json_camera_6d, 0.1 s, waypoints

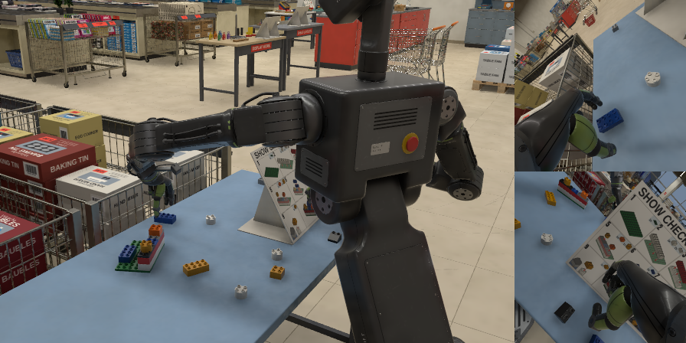R 207 104 1590, -2 94 35, -96 -12 26, 26, tips 16 18 106, 16 76 108, 6 43 74, -10 40 67, -21 39 60. L -299 114 1655, -2 94 35, -23 33 -91, 79, tips 15 0 124, 24 -93 125, 7 -94 126, -10 -40 66, -22 -40 59. Base. Camera 748, 2 -94 -35
{"right": {"position": [0.207, 0.104, 1.590], "rotation": [-0.285, 0.327, -0.901, -0.958, -0.117, 0.261], "gripper": 0.026, "thumb": [0.016, 0.018, 0.106], "index": [0.016, 0.076, 0.108], "middle": [0.006, 0.043, 0.074], "ring": [-0.010, 0.040, 0.067], "little": [-0.021, 0.039, 0.060]}, "left": {"position": [-0.299, 0.114, 1.655], "rotation": [0.972, 0.098, -0.213, -0.234, 0.333, -0.914], "gripper": 0.079, "thumb": [0.015, 0.000, 0.124], "index": [0.024, -0.093, 0.125], "middle": [0.007, -0.094, 0.126], "ring": [-0.010, -0.040, 0.066], "little": [-0.022, -0.040, 0.059]}, "base": [0.000, 0.000, 0.000]}

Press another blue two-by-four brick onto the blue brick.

{"right": {"position": [0.207, 0.104, 1.589], "rotation": [-0.285, 0.328, -0.901, -0.958, -0.118, 0.261], "gripper": 0.027, "thumb": [0.017, 0.018, 0.106], "index": [0.016, 0.076, 0.108], "middle": [0.006, 0.043, 0.074], "ring": [-0.010, 0.040, 0.066], "little": [-0.022, 0.039, 0.059]}, "left": {"position": [-0.297, 0.117, 1.671], "rotation": [0.969, 0.108, -0.221, -0.245, 0.334, -0.910], "gripper": 0.079, "thumb": [0.015, 0.000, 0.124], "index": [0.024, -0.094, 0.125], "middle": [0.007, -0.094, 0.125], "ring": [-0.010, -0.040, 0.066], "little": [-0.021, -0.039, 0.060]}, "base": [0.000, 0.000, 0.000]}
